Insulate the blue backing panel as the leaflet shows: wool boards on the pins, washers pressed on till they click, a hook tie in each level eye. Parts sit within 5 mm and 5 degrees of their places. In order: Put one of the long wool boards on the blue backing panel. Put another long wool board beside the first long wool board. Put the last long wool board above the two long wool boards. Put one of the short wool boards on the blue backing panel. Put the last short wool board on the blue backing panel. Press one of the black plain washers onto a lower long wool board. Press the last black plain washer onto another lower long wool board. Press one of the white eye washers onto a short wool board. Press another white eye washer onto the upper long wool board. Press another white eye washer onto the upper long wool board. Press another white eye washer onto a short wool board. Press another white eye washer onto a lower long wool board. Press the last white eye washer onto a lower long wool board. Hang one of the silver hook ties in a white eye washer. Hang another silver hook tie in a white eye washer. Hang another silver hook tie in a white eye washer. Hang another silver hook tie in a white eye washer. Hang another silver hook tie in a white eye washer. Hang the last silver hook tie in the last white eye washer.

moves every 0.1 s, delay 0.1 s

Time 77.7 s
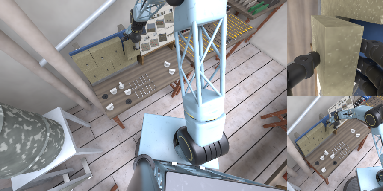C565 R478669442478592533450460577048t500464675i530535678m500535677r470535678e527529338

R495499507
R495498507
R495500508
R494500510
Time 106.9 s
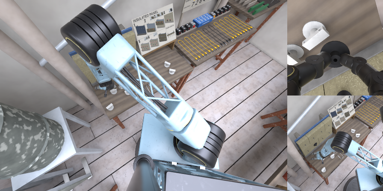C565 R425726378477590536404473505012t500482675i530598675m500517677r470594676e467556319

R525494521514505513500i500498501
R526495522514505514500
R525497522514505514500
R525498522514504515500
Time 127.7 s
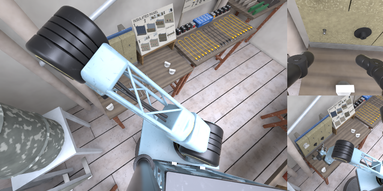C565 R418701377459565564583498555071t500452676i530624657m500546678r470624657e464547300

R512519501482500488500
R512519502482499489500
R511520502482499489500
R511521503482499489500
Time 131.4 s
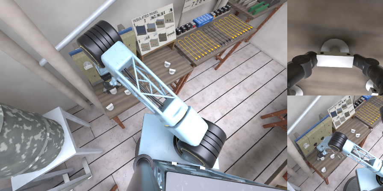C565 R430743378500600500581500558054t500460675i530611667m500537677r470612667e465573331

Ri500492505r500493504
R500493500501500500500i500492505r500492504
R500480500502500501500i500492504
R501471500505500503500r500494503
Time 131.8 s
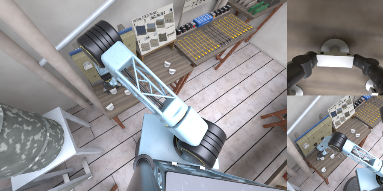C565 R431742378500600500581500558054t500460675i530602673m500537677r470603673e465573331

R502470501509500506500r500495502
R503474500513500508500i500497501
R502476501516501510500
R502477501517501511500
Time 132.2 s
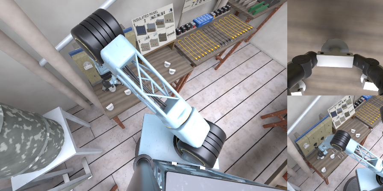C565 R431731378492599512581500558054t500460675i530596676m500537677r470596676e469561326

R503478502517501511500
R503479503517500511500
R503480504517500511500
R503480505517501511500
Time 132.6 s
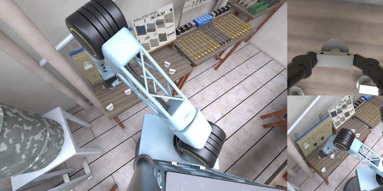C565 R431722380478591534582499557053t500460675i530594676m500537677r470595676e473551321

R503480506517501512500
R503481506517501512500
R504482507517500511500
R504482508517500511500e492510500
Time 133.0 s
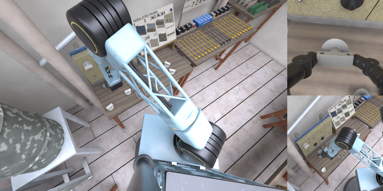C565 R432713383464576554583499556053t500460675i530594676m500537677r470595676e475549321

R503482508518501512500
R503483509518501512500
R502484510517501512500
R502484512517500512500
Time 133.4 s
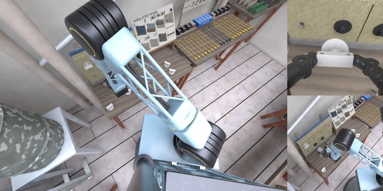C565 R433705386455555570583498555053t500460675i530594676m500537677r470595676e472552321

R501484513518500512500
R500486513518500512500
R498487515518501512500e482536508
R497488517517501512500e483536507
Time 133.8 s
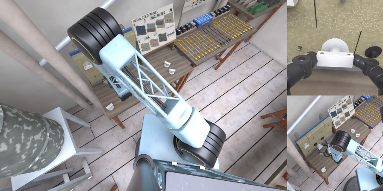C565 R433698391448530580583499555053t500460675i530594676m500537677r470595676e467562325

R494490519516500511500
R492493520513500509500
R490496522509500506500
R492498517505500504500
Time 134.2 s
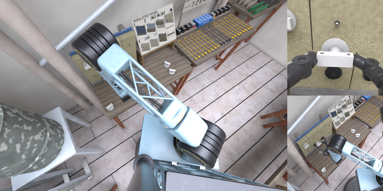C565 R431693398445505584584499555053t500460675i530594676m500537677r470595676e462574328

R496499509
hold
hold
R498491502
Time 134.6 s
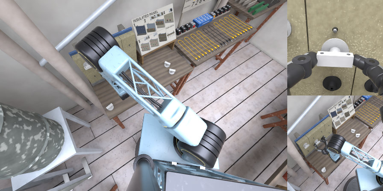C565 R429692403445500584584500555053t500460675i530594676m500537677r470595676e462577330

R496483503499501499500
R495477504e505475490
R495479504499501499500
R495486506499501499500
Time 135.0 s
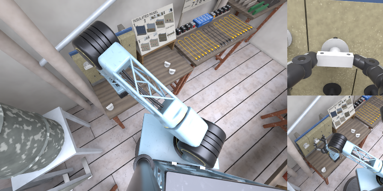C565 R427686404446501584584500554053t500460675i530594676m500537677r470595676e463572328

R496493507
R497498507
R496499506
R496499506
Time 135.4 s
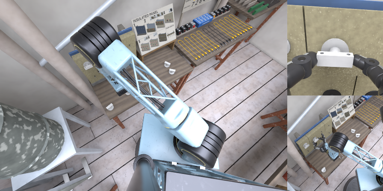C565 R426683407447502585585499553053t500460675i530594676m500537677r470595676e465568327

R496499506
hold
hold
hold
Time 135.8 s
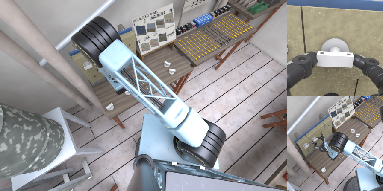C565 R424683409447502585585499553053t500460675i530594676m500537677r470595676e465568327

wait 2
R498500503
R497500505
R496500507
R495499507
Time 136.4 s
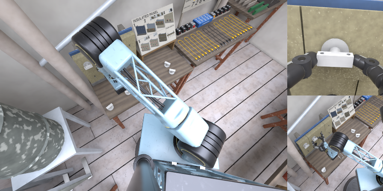C565 R423683410447502585585499553053t500460675i530594676m500537677r470595676e465568327

R495499508
R494499510
hold
hold
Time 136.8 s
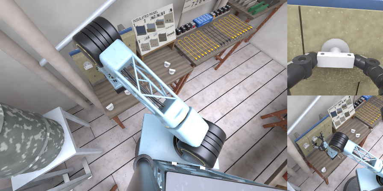C565 R422683411447502585585499553053t500462674i530594676m500538677r470595676e465569329

R497499505t500515497m500474494
R499499501t500505499m500491499
R500499499t500499500m500500501
R501499498m500501500
R503499497
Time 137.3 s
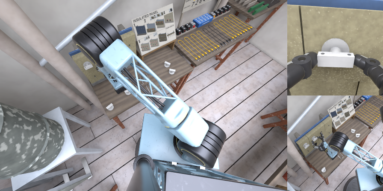C565 R423683411447502585585499553056t500460675i530594676m500539678r470595676e466568328

R503499496t500499500e497499496
Rt500498500m500502500
R501500498t500494500i500510495m500506500r500510495
Rt500494501i500519489m500506500r500519489
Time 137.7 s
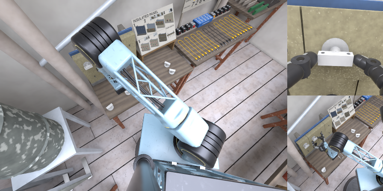C565 R424683409447502585585499553059t500459675i530594676m500541678r470595676e465568327

Ri500520489m500504500r500520488
Ri500519487m500501500r500518488
R504499495i500512491r500513491
R510499485i500509493r500508493
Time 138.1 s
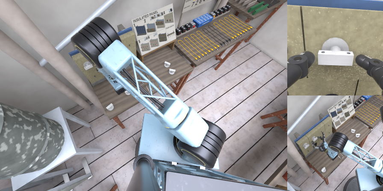C565 R424683409447502585585499553069t500453676i530615665m500546678r470616664e465568327

R519501478499501499500r500504496
R526502478497502498500r500502498
R536505484494505496500i500501499e507485497
R546508491490508494500e513480498
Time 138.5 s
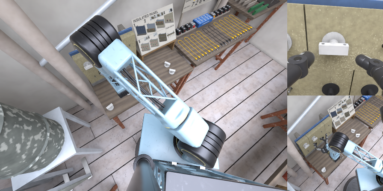C565 R430684402448505585585499552070t500453676i530624657m500546678r470623658e466566326

R551511497488510493500e517477501
R553512504486512493500e521477505
R553513508486513494500e523478507
R553513510486513495500e524480508
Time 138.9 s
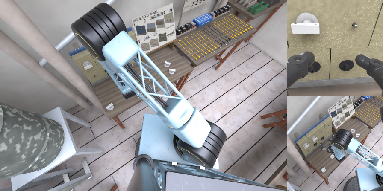C565 R450688400460522589591499541070t500453676i530625657m500546678r470624657e472558327

R553514512486513495500e525481509
R552513514485513496500e526482510
R552514515485513497500e527483511
R552514515485512498500e528484512
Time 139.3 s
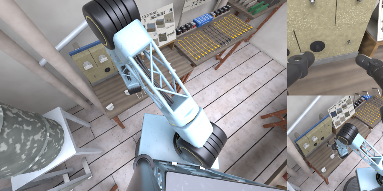C565 R471694405478541588597499525070t500453676i530625657m500546678r470624657e481551331

R551514515485512499500
R551513515485512500500
R551513515484511501500
R552514515484510501500e538489516
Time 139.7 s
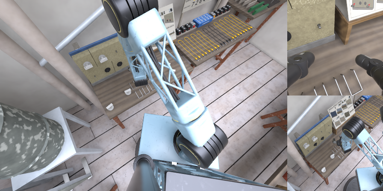C565 R492700411492558581600502508070t500453676i530625657m500546678r470624657e493546337

R553514515483510502500e539491516
R552513515483509502500
R552513516483508503500
R553514516482507503500
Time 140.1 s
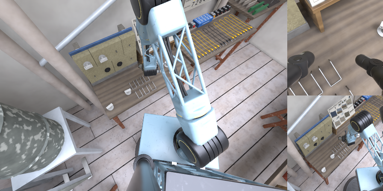C565 R514707417501575567600505493070t500453676i530625657m500546678r470624657e510542345

R551514516482506504500e552500519
R548512515483505503500
R547512514483504503500
R547513514483503503500
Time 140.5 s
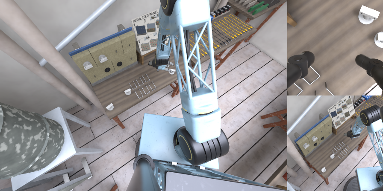C565 R534713423503588547598506483070t500453676i530625657m500546678r470624657e529542353

R548515515483503503500
R549517516482502503500
R549519516481502502500
R549522516481501501500
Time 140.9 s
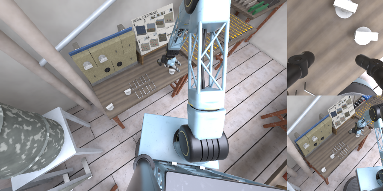C565 R553719429501597525597505477070t500453676i530625657m500546678r470624657e550548361

R544524514483500501500e532539523
R532524510488500501500e524535519
R520521506494500500500e514526513
R507512502
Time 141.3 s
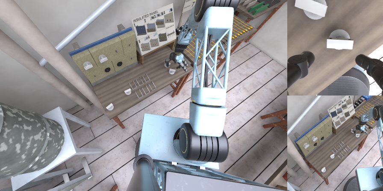C565 R571728433500600502597501475070t500453676i530625657m500546678r470624657e563562369

R501504501
hold
hold
hold
